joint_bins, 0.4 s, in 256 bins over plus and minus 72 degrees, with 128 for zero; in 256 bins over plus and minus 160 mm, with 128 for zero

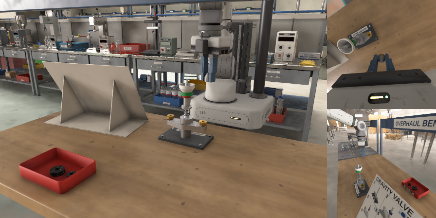R joints -15 13 101 0 66 -146, 526 121 258, 0 0 -100, 33 94 0, 20. Torso joints 505. Base. Camera 1275 421 420, -81 -50 -31, -52 85 -1

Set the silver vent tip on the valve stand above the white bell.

129 127 129 128 128 127 0 128 128 128 128
